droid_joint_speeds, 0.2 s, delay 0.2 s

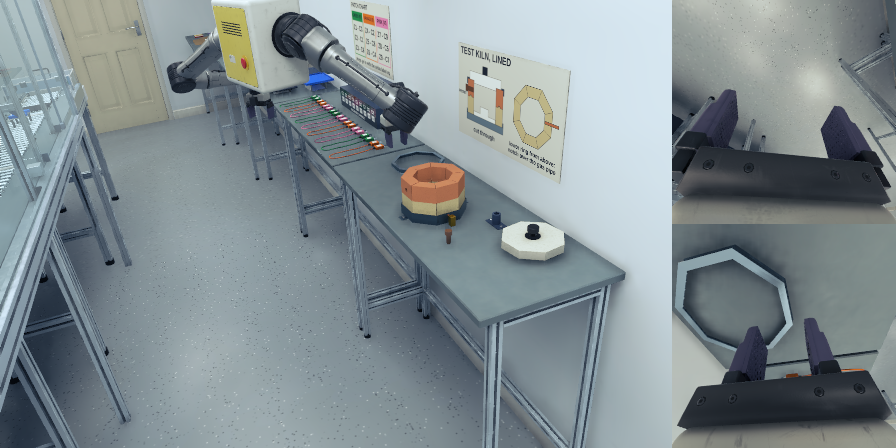R joints 31 54 -64 123 50 -87 -12, 347 -242 961, 0 0 -100, -97 26 0, 44. L joints -52 44 32 121 52 -81 31, 170 523 952, 0 0 -100, 50 -87 0, 94. Torso joints 517. Base. Camera -732 -1692 1636, 42 77 -48, 84 -53 -12

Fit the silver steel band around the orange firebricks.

[-0.02, -0.03, -0.02, -0.08, -0.03, 0.05, -0.03, 0.54, 0.00, 0.00, 0.00, 0.00, 0.00, 0.00, 0.00, 0.00, 0.000, 0.000, 0.000, 0.00]
